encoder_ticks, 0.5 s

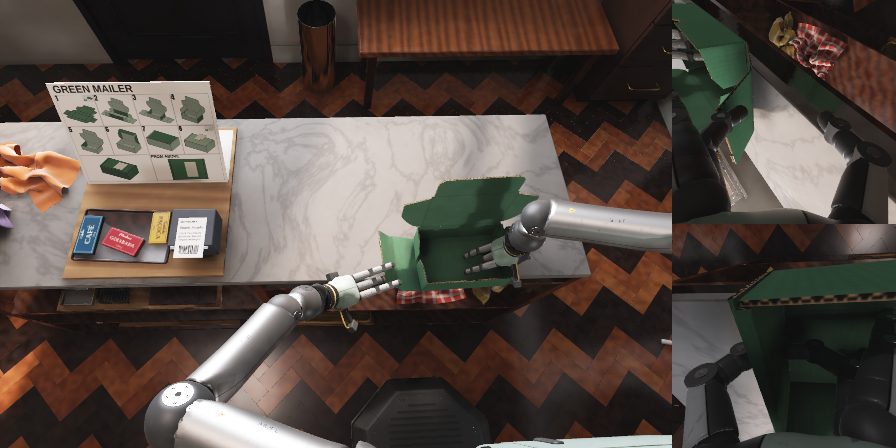R joints 84 18 -119 83 -64 -8 66, 534 -141 872, 5 -13 -99, -1 99 -13, 6, tips 0 -18 130, 23 93 137, 0 6 126, -23 86 141. L joints 54 71 -98 103 -15 12 37, 471 236 900, 31 -67 -67, -10 68 -73, 74, tips 0 46 145, 23 -101 130, 0 -46 146, -23 -101 131. Torso joints 865. Base. Camera 200 338 1940, 40 -2 -92, -4 -100 1
3001,2252,695,2996,1320,1952,2798,6,0,-18,130,23,93,137,0,6,126,-23,86,141,2666,2858,935,3225,1880,2190,2473,74,0,46,145,23,-101,130,0,-46,146,-23,-101,131,865,0,0,2048

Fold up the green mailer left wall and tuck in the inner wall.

2998,2241,692,2986,1314,1952,2801,0,0,-12,126,23,89,140,0,6,125,-23,80,144,2690,2812,925,3187,1891,2276,2465,61,0,39,136,23,-103,129,0,-37,137,-23,-103,129,866,0,0,2048
